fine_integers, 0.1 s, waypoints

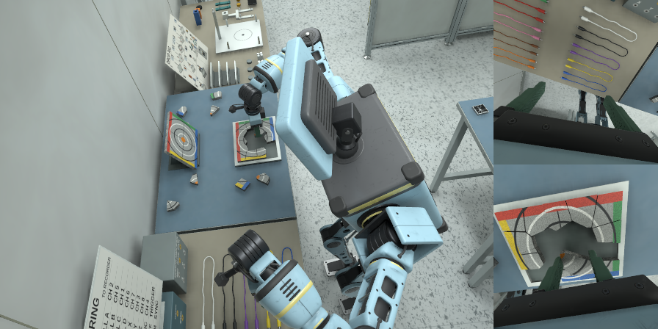R 304 -466 918, 0 1 -100, -5 -100 -1, 48. L 418 271 1172, -1 0 -100, 0 -100 0, 110. Base. Camera 372 616 2158, 1 -59 -80, -97 19 -15
30426,-46611,91841,-31342,841,4,4842,41820,27117,117164,31407,1,-114,11000,0,0,0

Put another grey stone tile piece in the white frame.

30037,-47456,91664,-31364,853,18,3886,41869,27061,117235,31416,-5,3,11000,37,27,1
